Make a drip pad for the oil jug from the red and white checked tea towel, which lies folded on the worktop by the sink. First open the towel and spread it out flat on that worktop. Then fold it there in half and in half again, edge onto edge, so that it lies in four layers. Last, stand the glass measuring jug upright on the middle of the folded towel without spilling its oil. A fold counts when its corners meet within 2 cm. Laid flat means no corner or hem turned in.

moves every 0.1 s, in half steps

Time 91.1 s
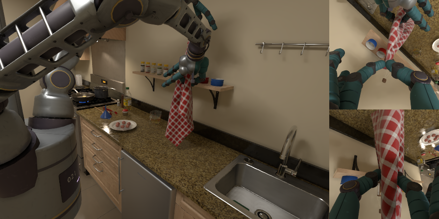C518 R542535508506568573400500508000t500484733i537650718m500511736r463649719e474468352 L536463518535586536406533511000t500518731i537375732m500492734r463376732e405432507

Ri500493505r500495504
Ri500494504r500495503
Ri500494504
Ri500497502
Ri500496502
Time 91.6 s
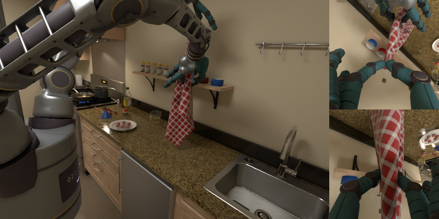C518 R542535508506568573400500508000t500484733i537641725m500511736r463636728e474468352 L536463518535586536406533511000t500518731i537375732m500492734r463376732e405432507

hold
hold
Ri500495502
Ri500494503
Ri500494503
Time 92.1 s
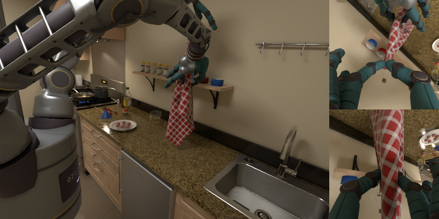C518 R542535508506568573400500508000t500484733i537634728m500512736r463635729e474468352 L536463518535586536406533511000t500518731i537375732m500492734r463376732e405432507

Ri500493503
hold
Ri500495502
Ri500496502
hold
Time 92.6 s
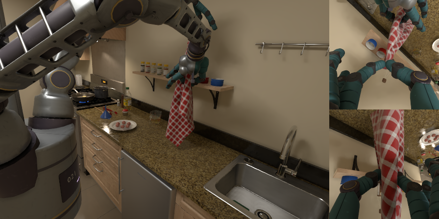C518 R542535508506568573400500508000t500484733i537627731m500512736r463635729e474468352 L536463518535586536406533511000t500518731i537375732m500492734r463376732e405432507

hold
hold
hold
hold
hold
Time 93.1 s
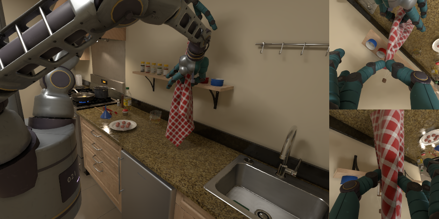C518 R542535508506568573400500508000t500484733i537624732m500512736r463635729e474468352 L536463518535586536406533511000t500518731i537375732m500492734r463376732e405432507

hold
hold
R490490467492510503500 L510504492501510504500
R482484439484520504500 L523510487502518510500
R477476421480524503500 L531516485503524514500
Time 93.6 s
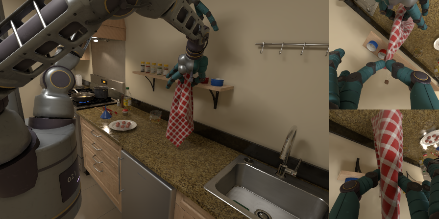C518 R541534503509571570401499515000t500484733i537624732m500512736r463635729e469462350 L539464518534587534406530517000t500518731i537375732m500492734r463376732e409434508

R477478421478524504500 L532516484503524514500
R480478422477524506500 L533518486505524513500
R479476425477524506500 L536518487503522514500
R478476427475524507500 L536520487505524513500
R473474433475524507500 L535524485505524513500
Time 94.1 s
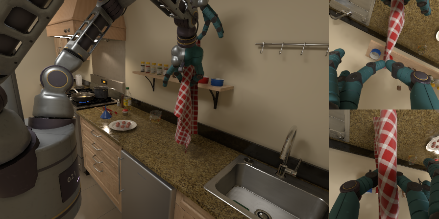C518 R536530484519582554406499535000t500484733i537624732m500512736r463635729e452445348 L548469515529591529409517537000t500518731i537375732m500492734r463376732e425442509

R473474444476526509500 L539530484504526511500e566538499
R473474450476528511500 L544536482503526509500
R473472457477528513500 L549542482503526509500
R474472458477528513500 L549544482504526511500
R473470461479528512500 L546542481504524511500
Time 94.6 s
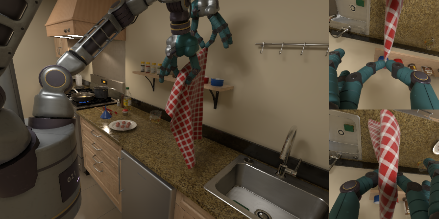C518 R530525471522591535418498557000t500484733i537624732m500512736r463635729e442436353 L559480511525594524419506558000t500518731i537375732m500492734r463376732e441451507

R472472464481526511500 L542538480503524509500
R476476468484524508500 L532530484502520506500
R480480473486518507500 L526522488503516503500
R486486484489510506500 L512510493503510501500
R493492492494504502500 L504502494
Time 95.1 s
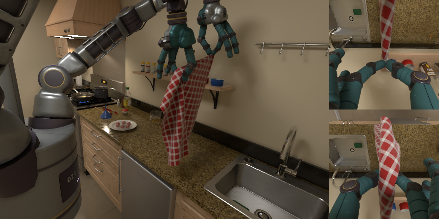C518 R524520464519596521429499570000t500484733i537624732m500512736r463635729e438434358 L568488508521595522429500571000t500518731i537375732m500492734r463376732e451457502

R499498496
hold
L495494498
hold
hold
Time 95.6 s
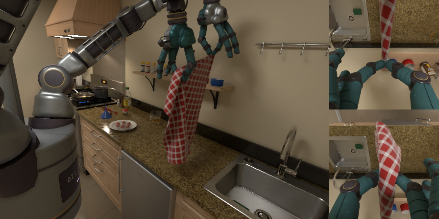C518 R525520464520596520429500571000t500484733i537624732m500512736r463635729e439434359 L568488508522595522429500571000t500518731i537375732m500492734r463376732e451457503

L497494497
hold
L494494496
hold
hold
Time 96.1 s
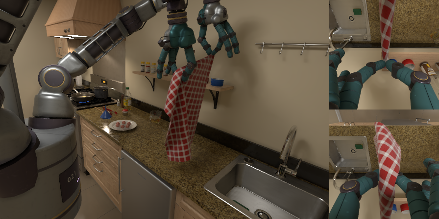C518 R525521464519596519429500571000t500484733i537624732m500512736r463635729e439434359 L568487508522595522429500571000t500518731i537375732m500492734r463376732e451456503

hold
hold
hold
hold
hold
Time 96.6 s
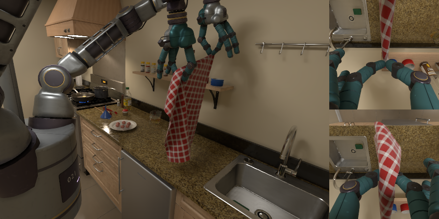C518 R525521464519596519429500571000t500484733i537624732m500512736r463635729e439434359 L568487508522595522429500571000t500518731i537375732m500492734r463376732e451456503

hold
hold
hold
hold
hold
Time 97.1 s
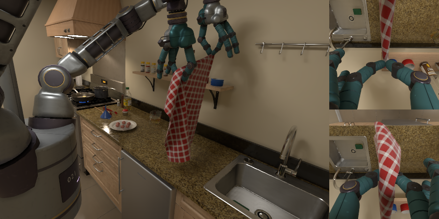C518 R525520464519596519429500571000t500484733i537624732m500512736r463635729e439434359 L568487508522595522429500571000t500518731i537375732m500492734r463376732e451456503

hold
hold
hold
hold
hold
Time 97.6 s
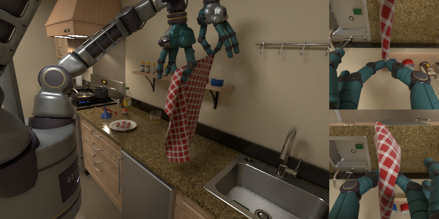C518 R525520464519596519429500571000t500484733i537624732m500512736r463635729e439434359 L568487508522595522429500571000t500518731i537375732m500492734r463376732e451456503

hold
hold
hold
hold
hold
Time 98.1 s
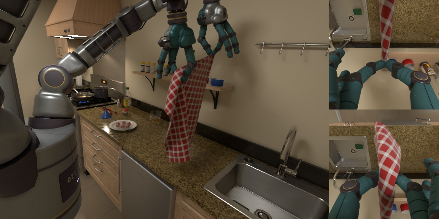C518 R525520464519596519429500571000t500484733i537624732m500512736r463635729e439434359 L568487508522595522429500571000t500518731i537375732m500492734r463376732e451456503

hold
hold
hold
hold
hold
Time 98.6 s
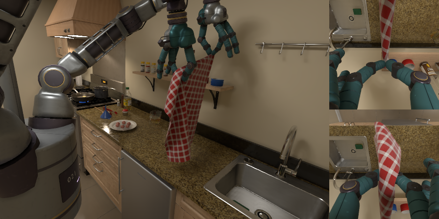C518 R525520464519596519429500571000t500484733i537624732m500512736r463635729e439434359 L568487508522595522429500571000t500518731i537375732m500492734r463376732e451456503

hold
hold
hold
hold
hold
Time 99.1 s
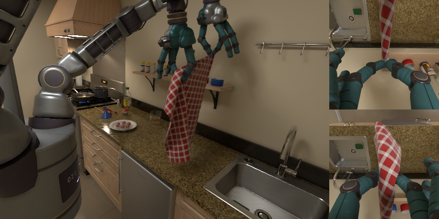C518 R525520464519596519429500571000t500484733i537624732m500512736r463635729e439434359 L568487508522595522429500571000t500518731i537375732m500492734r463376732e451456503

hold
hold
hold
hold
hold
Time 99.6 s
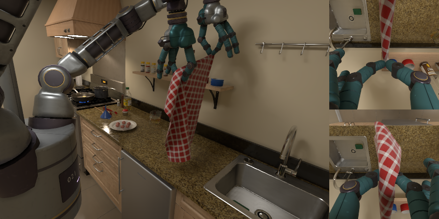C518 R525520464519596519429500571000t500484733i537624732m500512736r463635729e439434359 L568487508522595522429500571000t500518731i537375732m500492734r463376732e451456503

hold
hold
hold
hold
hold
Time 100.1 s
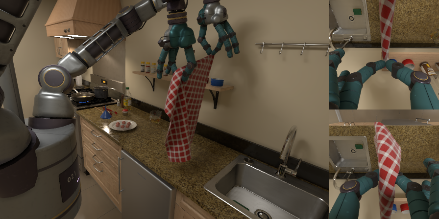C518 R525520464519596519429500571000t500484733i537624732m500512736r463635729e439434359 L568487508522595522429500571000t500518731i537375732m500492734r463376732e451456503

hold
hold
hold
hold
hold
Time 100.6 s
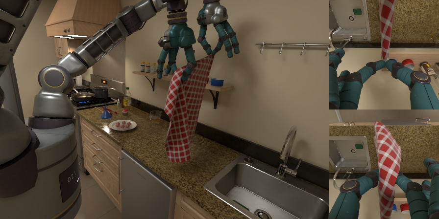C518 R525520464519596519429500571000t500484733i537624732m500512736r463635729e439434359 L568487508522595522429500571000t500518731i537375732m500492734r463376732e451456503

hold
hold
hold
hold
hold
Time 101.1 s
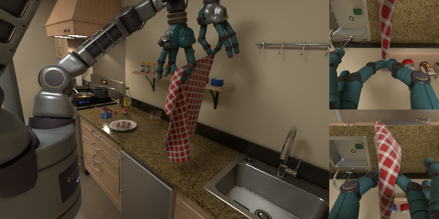C518 R525520464519596519429500571000t500484733i537624732m500512736r463634729e439434359 L568487508522595522429500571000t500518731i537375732m500492734r463376732e451456503

hold
hold
hold
hold
hold
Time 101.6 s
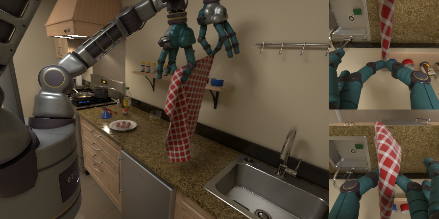C518 R525520464519596519429500571000t500484733i537624732m500512736r463634729e439434359 L568487508522595522429500571000t500518731i537375732m500492734r463376732e451456503

hold
hold
hold
hold
hold
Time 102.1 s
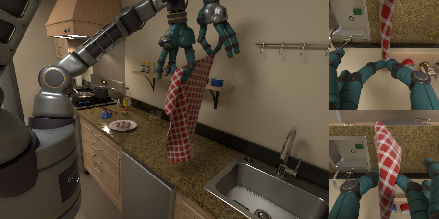C518 R525520464519596519429500571000t500484733i537624732m500512736r463634729e439434359 L568487508522595522429500571000t500518731i537375732m500492734r463376732e451456503

hold
hold
hold
hold
hold
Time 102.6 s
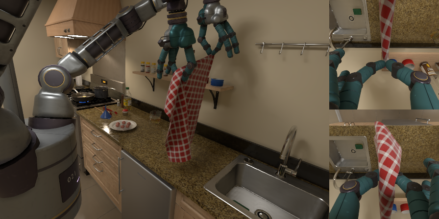C518 R525520464519596519429500571000t500484733i537624732m500512736r463634729e439434359 L568487508522595522429500571000t500518731i537375732m500492734r463376732e451456503

hold
R508526499499500503500 L508526499
R517556505497500503500 L517556505499500503500e521532516
R514576516496500506500 L513578517497498503500e514536533
R499570532498500505500 L499574532495500504500e497528544
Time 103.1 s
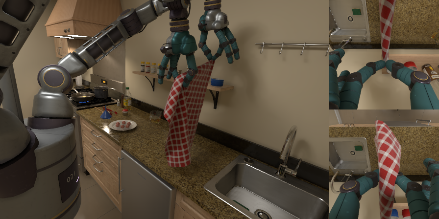C518 R527530465517597518429499571000t500484733i537624732m500512736r463634729e444438362 L571497509521595521429500570000t500518731i537375732m500492734r463376732e452460506

R474554544500500506500 L472554545495500504500e474514552
R452538550501500504500 L450536550494500502500e463506556
R444530550503500503500 L442526551494500502500e457504556
R444534550504500505500 L443532553493500505500
R452538550504500505500 L452536554
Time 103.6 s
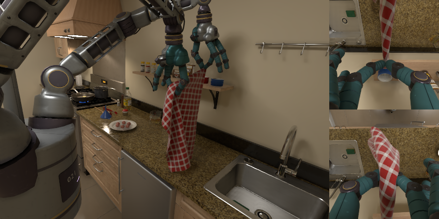C518 R518542478512598518430496571000t500484733i537624732m500512736r463634729e447441370 L561509522518597519429500570000t500518731i537375732m500492734r463376732e440460520

R456546548505498507500 L457546552494500507500
R458548547505498507500 L458548547
R456550542 L455550544498500505500
R455552540506500504500 L453550541e467512538
R454554538506500504500 L454552538
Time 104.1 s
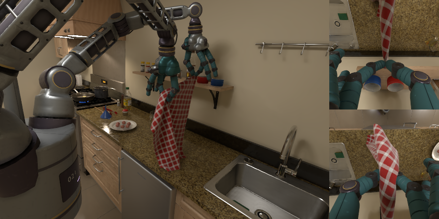C518 R508556491508598520430491571000t500484733i537624732m500512736r463634729e449444377 L551523534515597517429499570000t500518731i537375732m500492734r463376732e428460530

R458554537506498504500 L456554537500500504500
R458556537504498505500 L457556539
R461556538506500504500 L458556541500500504500
R458558537506500504500 L458554541e472514529
R456556537506498504500 L457552539501500504500e474518529
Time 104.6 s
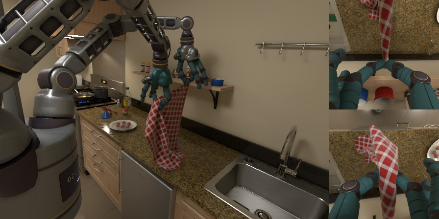C518 R498571501504597523430486570000t500484733i537624732m500512736r463634729e452448385 L541538545513598517429497570000t500518731i537375732m500492734r463376732e418460537

R456554537506498504500 L455554540
R459554539506500504500 L457554539
R458556537504500505500 L457554539499498503500
R458556537504500505500 L456554537500500504500
R459556539506500504500 L459556539500500504500e484524525
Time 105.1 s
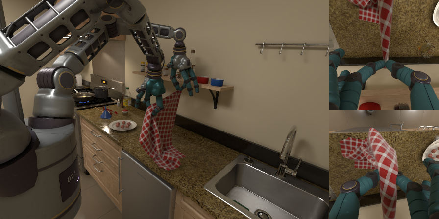C518 R488586512499597525431481570000t500484733i537624732m500512736r463634729e455455394 L531553556510598518429495570000t500518731i537375732m500492734r463376732e410462542

R458556537506498504500 L458554541e482524526
R459556539506498504500 L457554539501500502500e482524526
R459556539506500504500 L457554539501500504500
R458556537506500504500 L456554537
R458556537506500504500 L457554539
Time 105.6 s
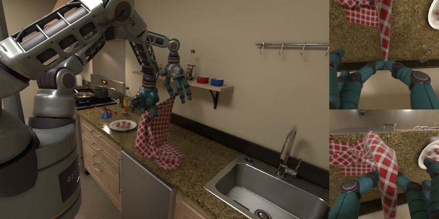C518 R478601523495596528431476569000t500484733i537624732m500512736r463634729e457463404 L521568567508598518429493570000t500518731i537375732m500492734r463376732e403465547

R459556539506500504500 L457554539501500502500
R457554539506500504500 L457554539501500504500e486528524
R457554539507500506500 L457554539e486528524
R456554537508500505500 L455554540503500503500e485526523
R456554537509500507500 L454552538e483522519
